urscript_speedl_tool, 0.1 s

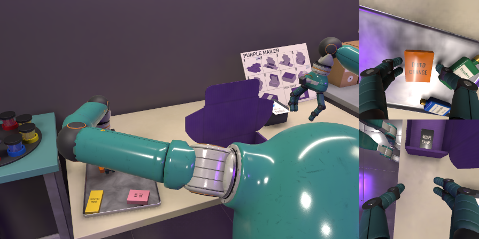R 440 519 1000, -24 97 -9, -51 -5 86, 60, tips 0 -39 145, 12 37 146, -12 38 147. L -270 691 933, 1 100 0, -40 0 92, 68, tips 0 43 146, 12 -42 147, -12 -42 147. Base. Camera 713, 0 48 88, 100 1 0

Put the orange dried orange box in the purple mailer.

speedl(in_tool([0.000, 0.000, 0.000, 0.00, 0.00, 0.00]), a=5) # right
rq_move(133) # right
set_thumb([0.000, 0.000, 0.000]) # right
set_index([0.000, 0.000, 0.000]) # right
set_middle([0.000, 0.000, 0.000]) # right
speedl(in_tool([0.000, 0.000, 0.000, 0.00, 0.00, 0.00]), a=5) # left
rq_move(153) # left
set_thumb([0.000, 0.000, 0.000]) # left
set_index([0.000, 0.000, 0.000]) # left
set_middle([0.000, 0.000, 0.000]) # left
set_base([0.000, 0.000, 0.00])
